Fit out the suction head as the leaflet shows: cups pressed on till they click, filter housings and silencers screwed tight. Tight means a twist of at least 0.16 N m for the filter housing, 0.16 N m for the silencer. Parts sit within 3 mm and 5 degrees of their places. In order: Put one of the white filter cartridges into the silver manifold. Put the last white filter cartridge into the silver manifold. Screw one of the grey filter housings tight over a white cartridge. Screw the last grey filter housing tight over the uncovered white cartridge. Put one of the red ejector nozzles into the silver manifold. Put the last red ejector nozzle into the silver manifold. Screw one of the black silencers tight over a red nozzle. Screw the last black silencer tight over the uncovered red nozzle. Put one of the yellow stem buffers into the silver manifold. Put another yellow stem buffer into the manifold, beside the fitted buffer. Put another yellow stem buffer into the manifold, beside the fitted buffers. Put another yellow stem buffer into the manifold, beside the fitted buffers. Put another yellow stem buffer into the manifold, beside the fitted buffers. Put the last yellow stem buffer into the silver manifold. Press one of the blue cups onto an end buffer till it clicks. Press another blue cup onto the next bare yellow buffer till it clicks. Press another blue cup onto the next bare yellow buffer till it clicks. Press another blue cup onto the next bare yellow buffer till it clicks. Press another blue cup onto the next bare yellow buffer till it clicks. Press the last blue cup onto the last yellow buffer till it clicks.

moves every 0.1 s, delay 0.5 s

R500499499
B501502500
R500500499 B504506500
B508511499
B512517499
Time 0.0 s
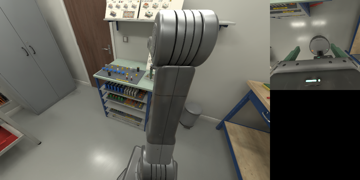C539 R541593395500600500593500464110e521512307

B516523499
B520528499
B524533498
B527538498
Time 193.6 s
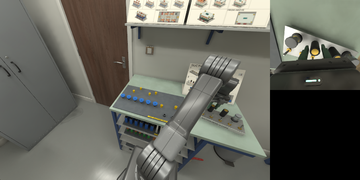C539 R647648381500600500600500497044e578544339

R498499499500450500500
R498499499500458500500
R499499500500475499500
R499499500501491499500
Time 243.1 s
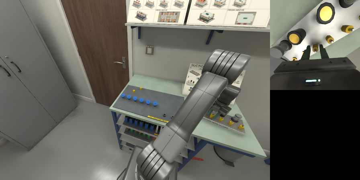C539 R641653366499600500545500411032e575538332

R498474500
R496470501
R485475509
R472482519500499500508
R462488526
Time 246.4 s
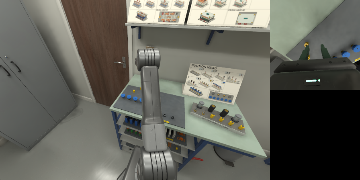C539 R523641450501600499556499417040e513546365

R500501499
hold
hold
hold
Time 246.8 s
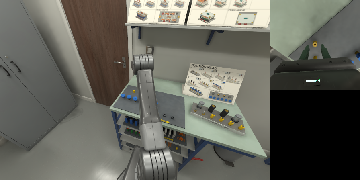C539 R515651455500600500556500417040e509554371

hold
R502499498
R503499498
hold
hold
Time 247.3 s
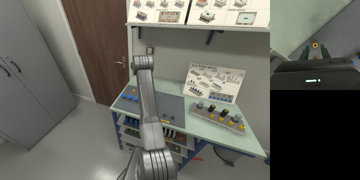C539 R515652455500600500556500417040e509554371

hold
R500502499
R500506499
R501511499
R501514499
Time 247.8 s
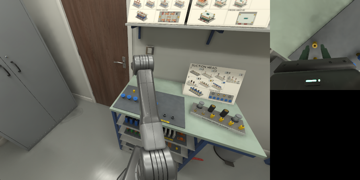C539 R515652455500600500556500417040e510554371

R500512499
R500508499
hold
R501500498
R501499498500500500470
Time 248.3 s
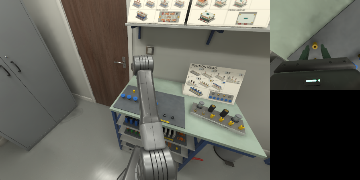C539 R515654455500600500556500417040e510555372

hold
hold
hold
hold
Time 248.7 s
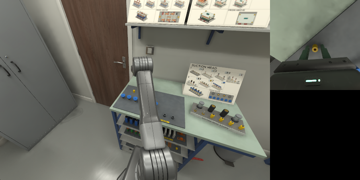C539 R515659455500600500556500417040e509557373

hold
hold
hold
R501491499
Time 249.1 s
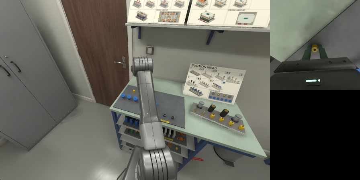C539 R516659455500600500556500417019e509557373

R502482498
R507469494
R514460489
R524458482
R532464476
R539473471
R543480468
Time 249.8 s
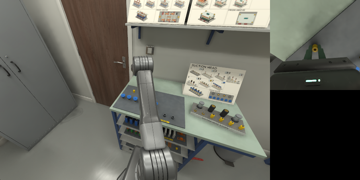C539 R516656455500600500556500417019e510555372

R544487467
R545492467
R546496467
R546498466
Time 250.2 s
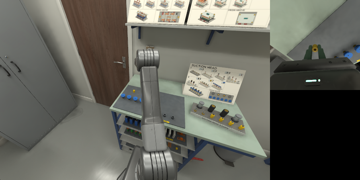C539 R525639448500600500556500417019e515544363

R545499466
R545499466
R545499467
R545499467
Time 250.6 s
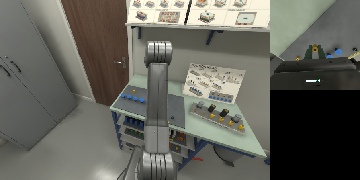C539 R544633435500600500556500417019e524534353

R545499467
R545499466
R545499466
R545499466
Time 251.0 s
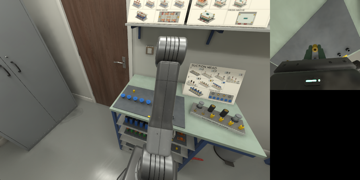C539 R564633420500600500557500417019e533529345

R545500467
R545500467
R545501467
R544501467
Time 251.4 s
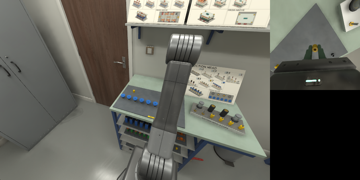C539 R584633406499600500556500417019e541527339

R543503468
R540504470
R533507475
R524508482
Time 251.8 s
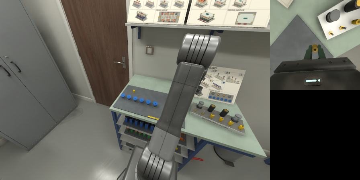C539 R604633392499600500557500418019e550526334

R513508490
R504508495
hold
R499501499
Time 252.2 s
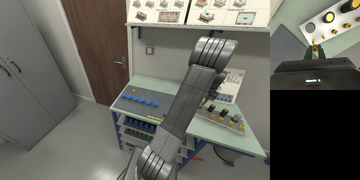C539 R623635378499600500556500417019e560528330

hold
hold
R498499500
hold
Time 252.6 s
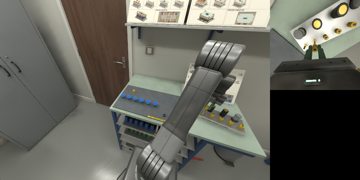C539 R630639373500600500556500417019e565530330

R498499500
R497499501
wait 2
R498499499
hold
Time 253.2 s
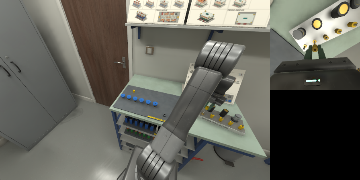C539 R630639373500600500556500417019e565530330

R499500499
R499506499
R499512499
R499515499
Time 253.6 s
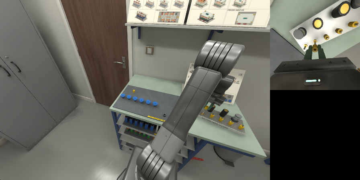C539 R630639373500600500556500417019e565530330

R499516499
R499516499
R498516499
R498514499
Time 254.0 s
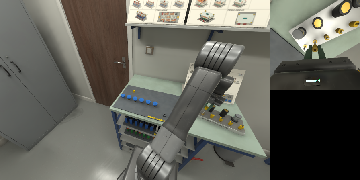C539 R629641373500600500556500417019e565531331

R498512499
hold
R498501499
hold
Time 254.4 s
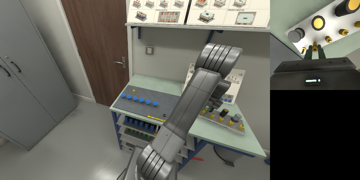C539 R629648373500600500556500417019e567533333

hold
R498500499500500500514
R498500499500500500513
hold
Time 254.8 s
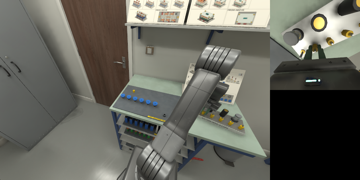C539 R629652373500600500556500417019e569535335

hold
hold
hold
hold
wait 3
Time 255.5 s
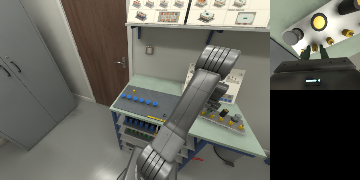C539 R629653373500600500556500417032e569535335

R500499499
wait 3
R499492500
R499484500
R497476501
R492472503500499500500
R479474510
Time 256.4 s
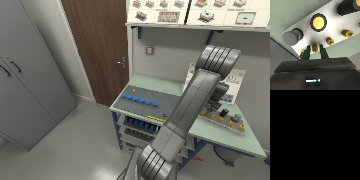C539 R630653373500600500556500417032e569535335

R466481517500499500508
R457487522
R454491524500499500500
R452495525
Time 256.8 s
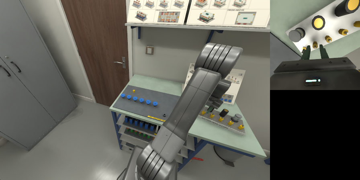C539 R629645373500600500557500418032e567533333

R452497525
R453498524500499500500
R453498524
R452499525501499501500
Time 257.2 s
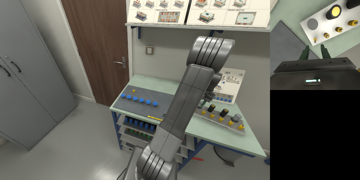C539 R614638381500600500558500418040e557527331

R452499525501499501500
R453499524
R453499524500499500500
R453500525500498500500
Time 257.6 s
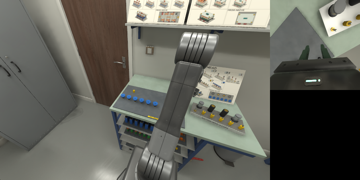C539 R594637392501600499559499419040e546525334

R453500525
R453499524
R453499524500499501500
R454500525
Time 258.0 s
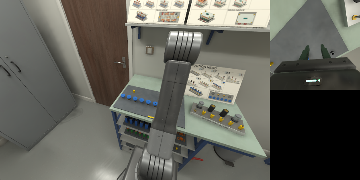C539 R573636404500600500560500420040e537524337

R454500525501499501500
R453499524
R453500524500499500500
R454501524500498500500
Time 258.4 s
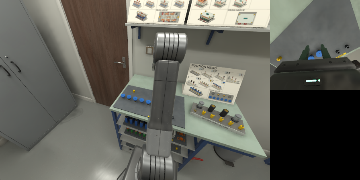C539 R552636415501600500561499421040e528526341

R454503524
R454506524
R455510523501499501500
R459515521
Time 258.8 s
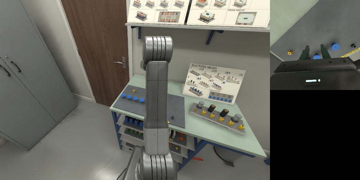C539 R532636426500600500562500422040e519529347

R464519518500499500500
R475522513500499500500
R486521507
R495516502
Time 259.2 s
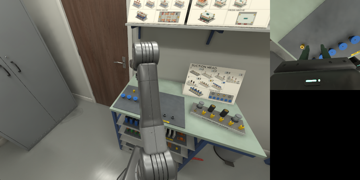C539 R512639437500600500564499423040e510536354

R499510499
R501504499
hold
hold
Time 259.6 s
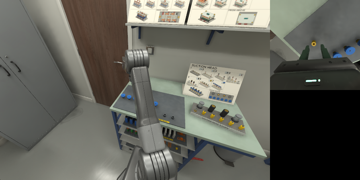C539 R498648444501600499565499424040e502545362

hold
hold
hold
R502499498
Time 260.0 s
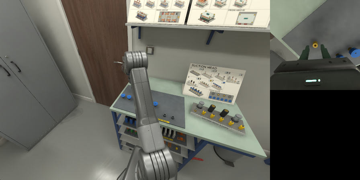C539 R497652445500600500565500424040e500547364

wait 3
R501503499
R501507499
R501511499
R500514498
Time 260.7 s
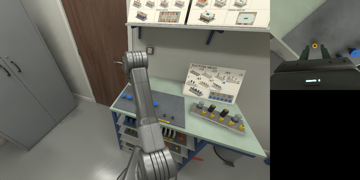C539 R498652445500600500565500424040e501547364

R500512498
R500507499
R501503499
hold
hold
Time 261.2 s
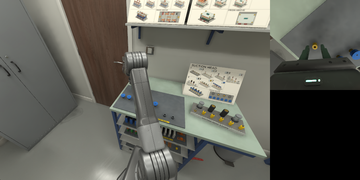C539 R498655445500600500565500424040e501549365

R500499499500500500470
hold
hold
hold
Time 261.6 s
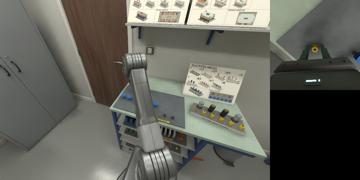C539 R498659444500600500565500424040e500550366

hold
hold
hold
hold
R501492499
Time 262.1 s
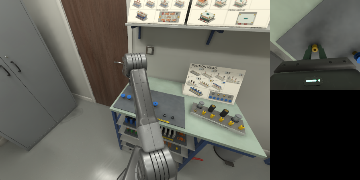C539 R498659444500600500565499424018e500550367

R503483498
R508470495
R514460491500499500500
R524459486
R533464481
R541472478
R545479475500499500500
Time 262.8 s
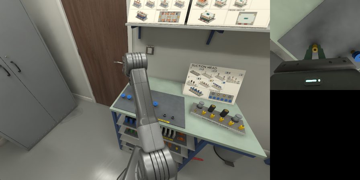C539 R498656444500600500565500424018e501549365

R547487474
R548491474
R548495474
R548497473500499500500
